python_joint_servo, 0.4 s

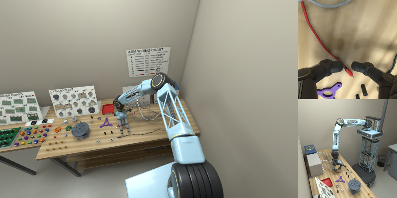R joints 14 83 46 79 -63 48 -133, 771 205 29, -6 8 -99, -100 -7 6, 16, tips 0 -21 158, 30 125 157, 0 19 160, -30 124 157. Torso joints 721. Base. Camera 17 178 1074, 67 -22 -71, -31 -95 0
arm.servo_j([0.238, 1.442, 0.800, 1.387, -1.099, 0.832, -2.327])
arm.gripper.move(0.016)
arm.move_thumb(0.000, -0.021, 0.158)
arm.move_index(0.030, 0.125, 0.157)
arm.move_middle(0.000, 0.019, 0.160)
arm.move_ring(-0.030, 0.124, 0.157)
torso.move(0.721)
base.move(0.000, 0.000, 0.000)

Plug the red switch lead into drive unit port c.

arm.servo_j([0.228, 1.461, 0.826, 1.358, -1.110, 0.873, -2.512])
arm.move_index(0.030, 0.124, 0.158)
arm.move_ring(-0.030, 0.125, 0.157)
